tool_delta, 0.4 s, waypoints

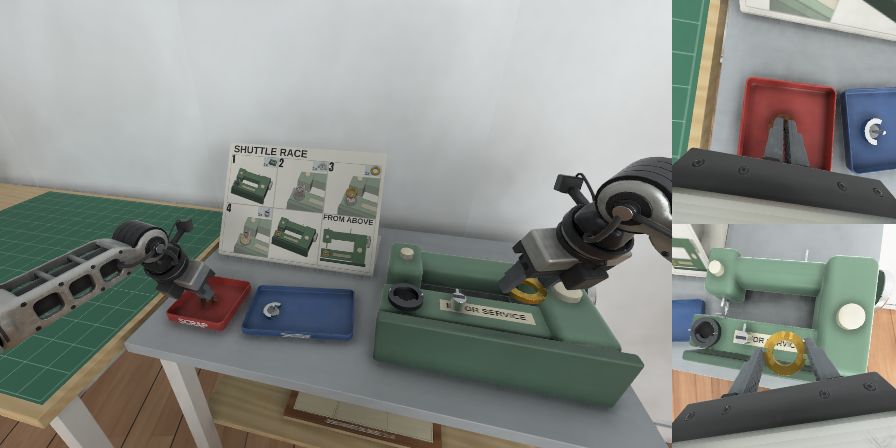R 293 317 371, -5 90 43, 99 0 12, 56. L -280 463 508, 16 90 42, 94 -1 -34, 5. Camera 498, 0 50 87, 100 0 0

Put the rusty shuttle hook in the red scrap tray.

R500500500500500500490 L498500503500500500515
